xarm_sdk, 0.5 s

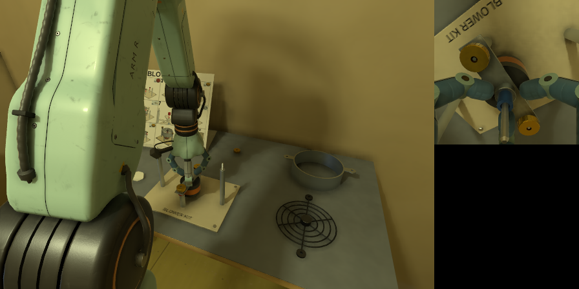R 361 100 73, -1 0 -100, 88 47 -1, 30, tips 0 -23 133, 20 11 133, -19 11 132. Base. Camera -113 -190 526, 78 34 -53, 39 -92 0
arm.set_servo_cartesian([361.3, 100.2, 73.1, -179.6, -0.4, 117.8])
arm.set_gripper_position(177)
arm.move_thumb(0.0, -22.9, 132.7)
arm.move_index(20.1, 11.3, 132.7)
arm.move_middle(-19.4, 11.3, 132.2)
base.move(0.0, 0.0, 0.0)

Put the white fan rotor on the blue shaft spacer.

arm.set_servo_cartesian([359.7, 124.9, 146.6, -179.8, 0.2, 121.1])
arm.set_gripper_position(214)
arm.move_thumb(0.0, -25.9, 132.7)
arm.move_index(22.1, 13.3, 132.7)
arm.move_middle(-22.4, 13.3, 132.2)
base.move(0.1, 0.0, 0.0)
